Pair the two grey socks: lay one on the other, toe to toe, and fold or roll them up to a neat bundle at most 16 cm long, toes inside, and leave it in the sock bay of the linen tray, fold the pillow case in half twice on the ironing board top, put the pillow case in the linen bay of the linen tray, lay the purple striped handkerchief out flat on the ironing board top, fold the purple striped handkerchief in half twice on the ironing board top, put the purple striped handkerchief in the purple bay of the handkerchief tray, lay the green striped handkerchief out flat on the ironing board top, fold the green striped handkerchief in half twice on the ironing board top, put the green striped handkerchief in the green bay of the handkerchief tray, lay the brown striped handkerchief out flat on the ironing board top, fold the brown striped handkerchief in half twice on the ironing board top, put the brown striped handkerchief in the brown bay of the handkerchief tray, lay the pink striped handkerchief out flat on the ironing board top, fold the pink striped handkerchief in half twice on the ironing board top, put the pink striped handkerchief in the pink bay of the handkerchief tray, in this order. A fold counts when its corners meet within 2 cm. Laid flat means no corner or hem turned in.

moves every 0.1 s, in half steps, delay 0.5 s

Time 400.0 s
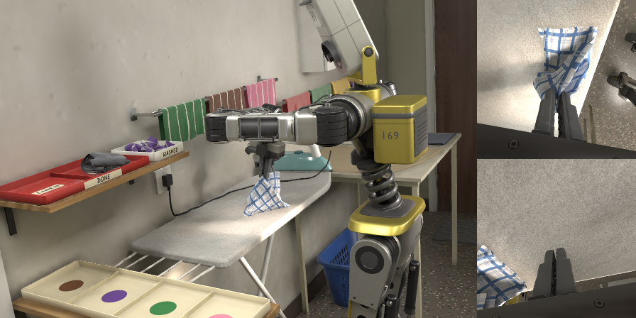C514 R518645735516598489554501584002e580582751 L508623684482598511583521448007e481565617

hold
hold
hold
hold
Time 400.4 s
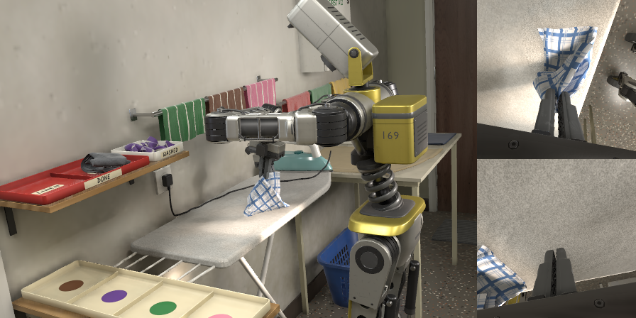C514 R518645735516598489554501584002e580582751 L508623684482598511583521448007e481565617

hold
hold
hold
L498500507501496502500
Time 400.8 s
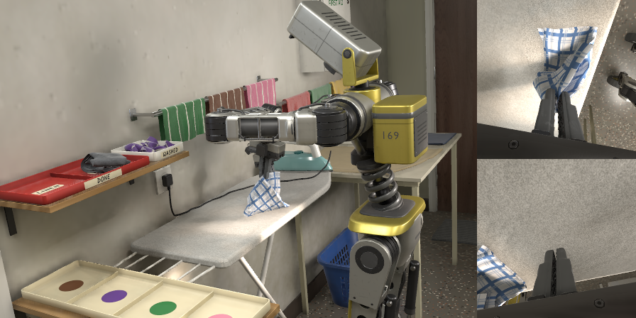C514 R518645735516598489554501584002e580582751 L508623684482598511583521448007e481565617

L497500512504492505500
L495502519505488509500
L493502523506486511500
L491502525506486511500
L489502524506484511500
L490502523506484511500
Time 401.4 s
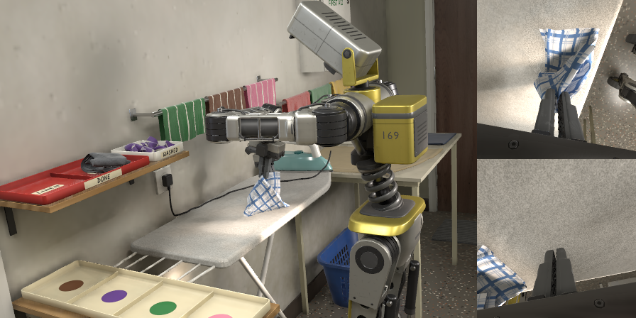C514 R518645735516598489554500584002e580582751 L508623686480597511584523451007e481565618

L490504523504484512500
L489508522504484512500
L489512522504486512500
L491512517505488509500
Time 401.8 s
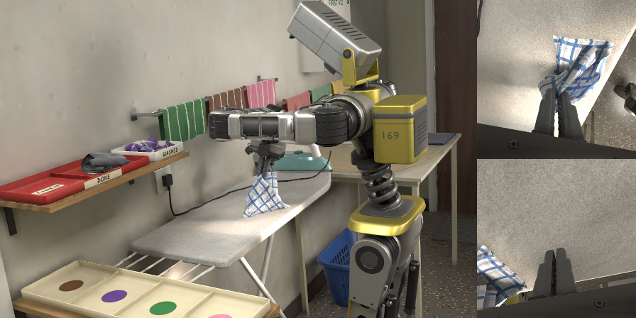C514 R518645735516598489554500584002e580582751 L506624691471595513587532462007e483565624

L493508513502492506500e510496515
L495502507500496503500
hold
hold
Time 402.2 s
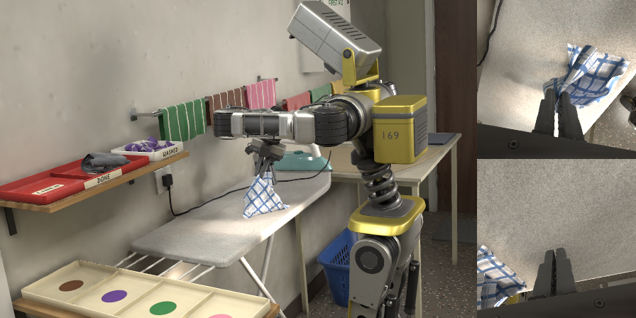C514 R518645735516598489554500584002e580582751 L503626696461591512587541473007e486566629

hold
hold
hold
hold
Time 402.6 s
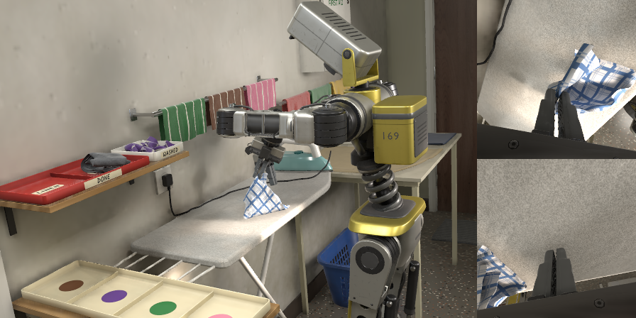C514 R518645735516598489554501584002e580582751 L502627698458590511587544477006e488565632

hold
hold
hold
hold
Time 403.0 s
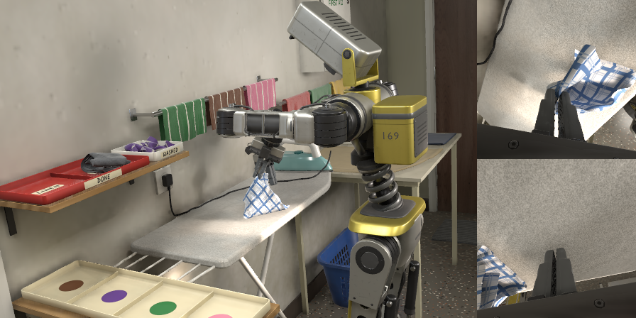C514 R518645735516598489554501584002e580582751 L502627698458590511587543477006e488565631

hold
hold
hold
hold
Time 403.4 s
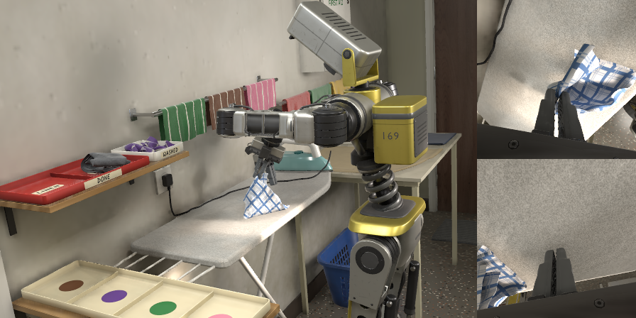C514 R518645735516598489554501584002e580582751 L502627698458590511587543477006e488565631

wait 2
L501494502502498503500
L498486504502496506500
L493482508503496510500
L487482510503496513500
L482488512503496513500
L480496513503498510500
L483500511502500509500
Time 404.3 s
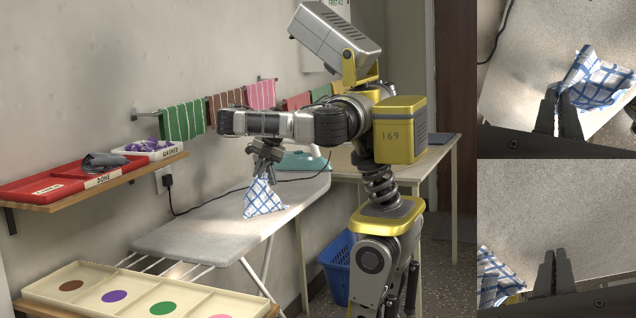C514 R518645735516598489554501584002e580582751 L502625698456589511586546479006e488564632

L488502507
L492500503
L498500501501500502500
L500500500
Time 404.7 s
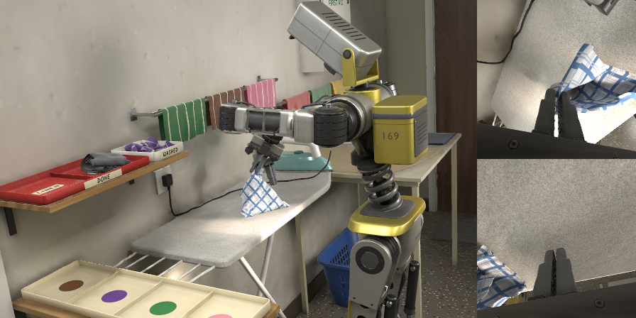C514 R518645735516598489554501584002e580582751 L499623701448584512582554482006e490563634

hold
hold
hold
hold
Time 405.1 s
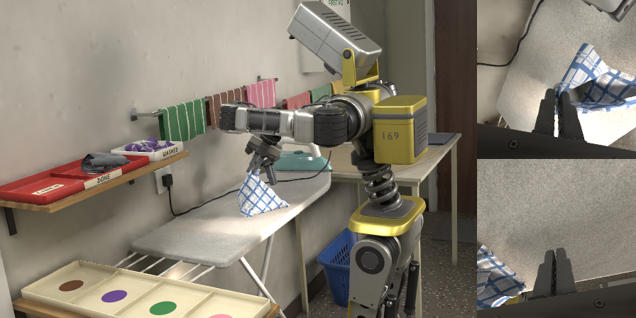C514 R518645735516598489554501584002e580582751 L497623702445583512581556483006e490563635

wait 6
L500500500503498498500
L500502500506494495500
L500504500511490491500
L500502500514486492500
L502502499515486490500
L502502499515486490500
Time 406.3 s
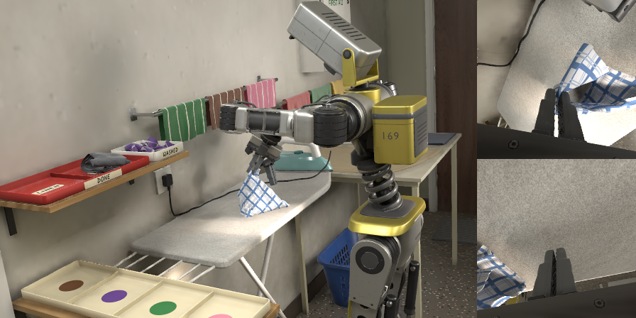C514 R518645735516598489554501584002e580582751 L497623702445583513581556483006e490563634

L500502500515486490500
L501502502515486490500
L502500499515486490495
L502502499514488492500
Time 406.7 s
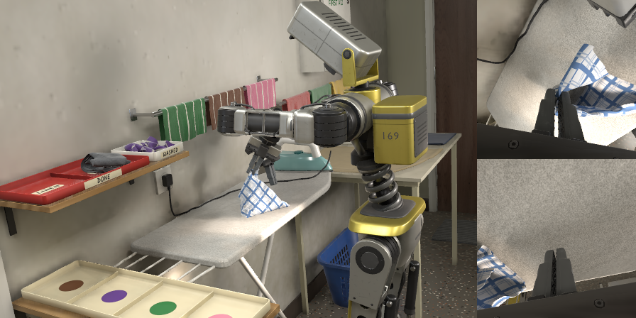C514 R518645735516598489554501584002e580582751 L497623702449585516585552495006e488565632

L500502500514488492500
L500502500515486490500
L500502500512488493500
L500500500506494495500
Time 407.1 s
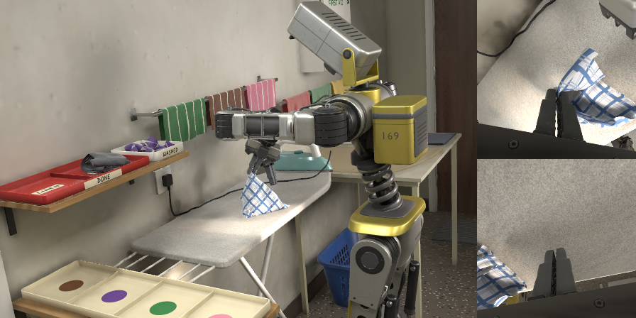C514 R518645735516598489554501584002e580582751 L497624702454586521589545510005e486568628

L500500500503498498500e498494497
L500500500502498499500
hold
hold
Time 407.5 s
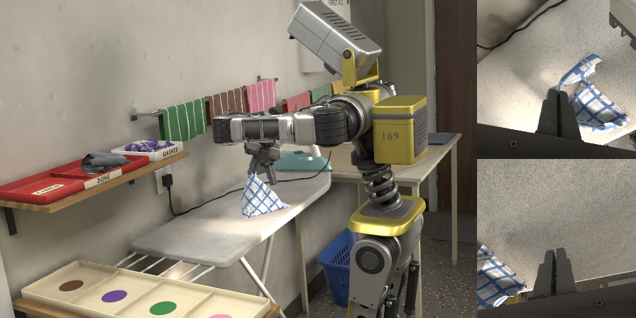C514 R518645735516598489554501584002e580582751 L497624702457587526590537524002e484570625

hold
hold
hold
hold
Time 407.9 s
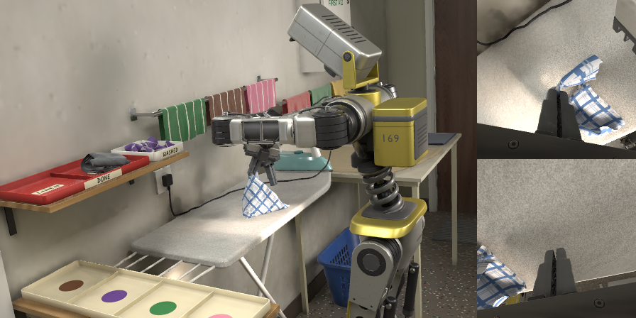C514 R518646735516598489554500584002e580583751 L497624702458587527590535527002e484569625

hold
hold
L496506501
L490514503
L485522504
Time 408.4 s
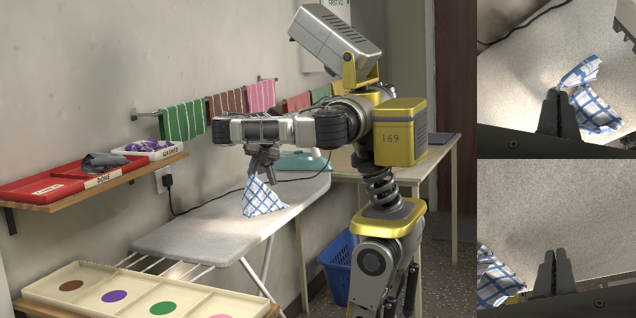C514 R518645735516598489554501584002e580583751 L497624702458587527590535527002e484569625

L485528504
L491530502500504500500
L498530497500506503500
L505526491497508502500
L513524487495512504500
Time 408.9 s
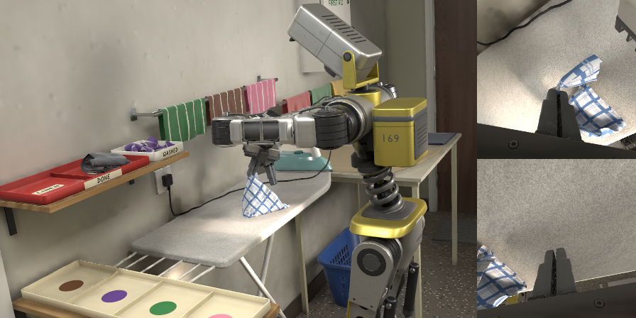C514 R518645735516598489554501584002e580583751 L496626702458587526590535527002e484571625

L516522485491514505500
L518522483491514505500
L518522483491514505500
L519522482489514506500
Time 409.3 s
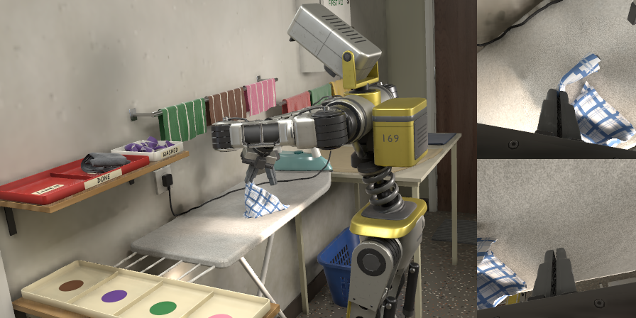C514 R518645735516598489554501584002e580583751 L494633702458587527590536524002e484574624

L520520484488514507500
L519518485488516507500
L517518486489516506500
L517516486489516506500e506494511
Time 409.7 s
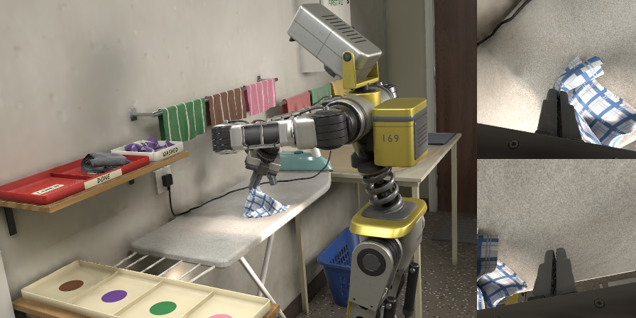C514 R518645735516598489554501584002e580583751 L498638698458587527591541512002e484576624

L515512490491512505500
L511508494494508502500
L508506497496504501500
hold
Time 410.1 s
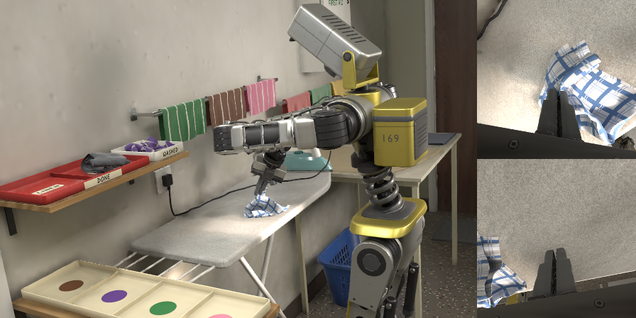C514 R518645735516598489554501584002e580583751 L502642695456587524589546498002e485576626

hold
hold
hold
hold
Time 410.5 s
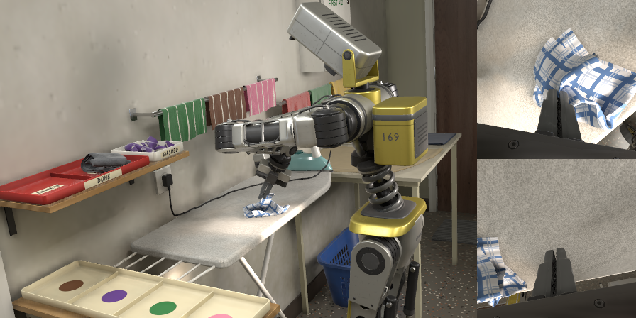C514 R518646735516598489554501584002e580583751 L505645693455587523587548488002e486576628

R500500500500504500505 L498490497502494496500
R502500499500508500500 L495480494503486490500
R503500498500514500500 L494470489504478486500
R505498496500518500504 L492462486506474482500
R505498493500518500500 L492460486505472481500
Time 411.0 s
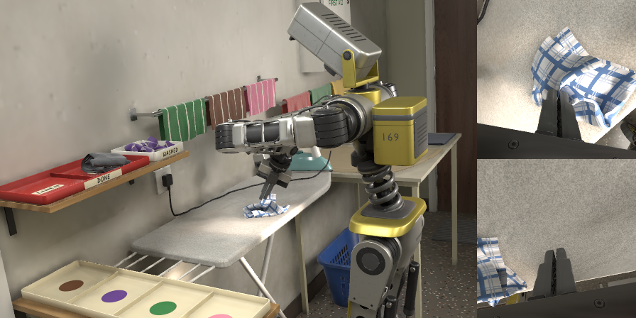C514 R518645735516598489554501584002e580583751 L505645693455587522587548487002e486576628

R505498493500518500500 L490462487505470481500
R505500496500518500500 L491468489505470481500
R503500495498518501504 L491472489505472481500
R504500492498518501500 L491478489505472481500
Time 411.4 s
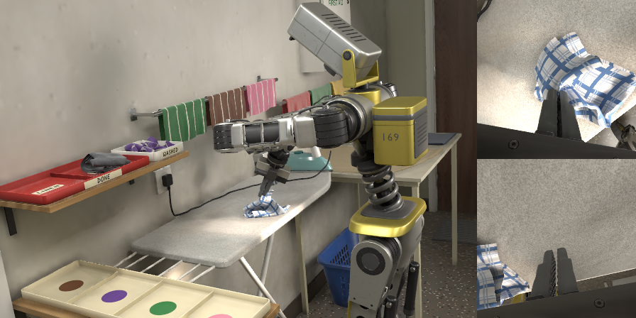C514 R518645735515598488560500580008e581583752 L504640691460590519591541500002e483574623

R505500493500520500500 L493484488506470482500
R507500492500520500500 L493490488503468485500e493498482
R507500489500520500500 L493494488501468489500
R504500489500520500500 L494496489500468490500
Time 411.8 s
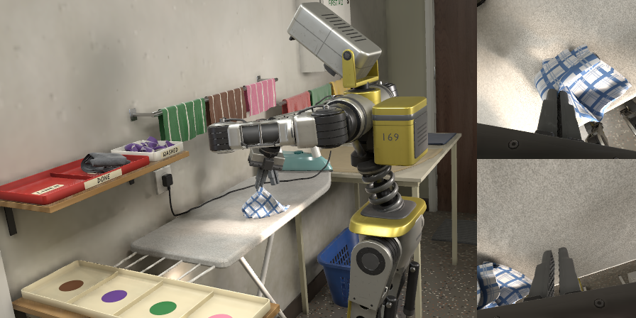C514 R520645733513598486571501570012e583583752 L502632688470594515594526522002e481573618

R503500488500520500503 L494498487500466490500
R504502486498520501500 L493498485501466492500
R506502485498518501500 L495496484501466492500
R506502485500518500500 L495496484498466491500
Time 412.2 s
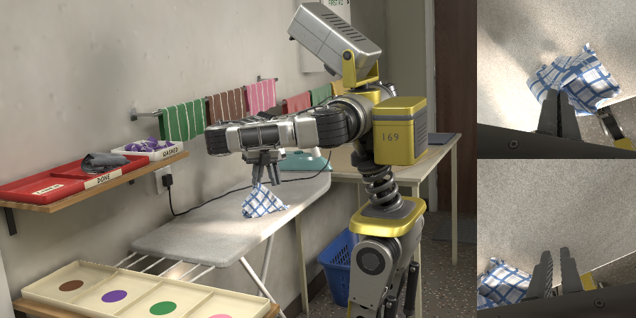C514 R521645732511598484581501559012e586584753 L500628686479597512588514545002e480573614

R505502483500520500500 L495498484498466491500
R505502483500520500500 L495498484500466490500
R506502482500520500503 L495498484500466490500
R505502481498520501500 L498498484498466491500
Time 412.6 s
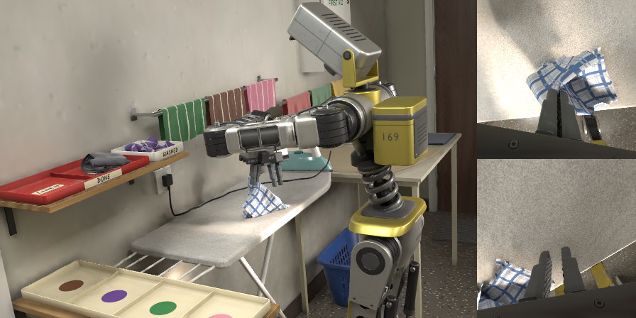C514 R522645729507598482589502546015e588585754 L499628683483598508575508566002e479574612

R505502481498520501500 L499498486499468493500e496498488
R505500481500520500500e505500503 L497498487501468492500
R504498479500520500500 L497498487500466490500
R502500480500518500500 L498498488500466490500
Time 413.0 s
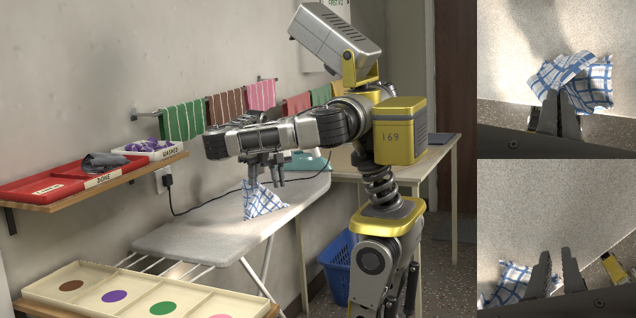C514 R523646725504598481595502532015e590586754 L498627679489599504555503583002e479576609

R505504481500518500503 L498500488499466493500
R505502481498518501500 L497500490499466496500
R505502483498516501500 L500500490500466497500
R505502483500514500500 L501502492502466499500
